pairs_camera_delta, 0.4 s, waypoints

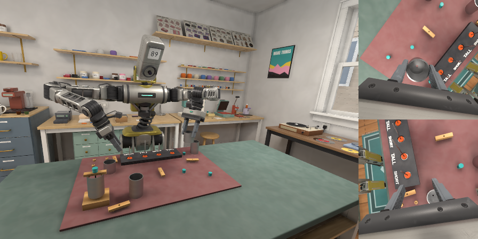R -290 126 788, 42 82 38, 39 22 -90, 68. L 46 70 814, -25 97 -3, -75 -18 64, 51. Base. Camera 1269, 6 -97 -22

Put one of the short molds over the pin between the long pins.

R: position x=-32 y=+31 z=-48 rotation rx=+0.1 ry=+0.0 rz=+0.2 grip=+5 | L: position x=-105 y=-12 z=+84 rotation rx=-0.2 ry=+8.8 rz=+2.2 grip=-6
